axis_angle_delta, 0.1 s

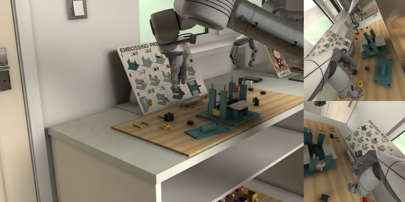R 605 -171 944, -2 -2 -100, 80 60 -2, 32, tips 15 27 134, 25 75 135, 7 75 135, -11 75 131. L 569 279 956, 0 0 -100, -49 87 0, 62, tips 12 -12 134, 25 -90 136, 7 -90 135, -12 -90 131. Base. Camera -283 1229 1281, 69 -67 -29, -70 -71 -3

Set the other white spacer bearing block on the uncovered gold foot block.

right position: 0.9 -2.0 0.1; rotation: 0.00 0.01 -1.00 9.5; gripper: 3.1; thumb: 0.0 0.0 0.0; index: 0.0 0.0 0.0; middle: 0.0 0.0 0.0; ring: 0.0 0.0 0.0
left position: 0.0 0.0 0.0; gripper: 6.2; thumb: 0.0 0.0 0.0; index: 0.0 0.0 0.0; middle: 0.0 0.0 0.0; ring: 0.0 0.0 0.0
base: 0.0 0.0 0.0
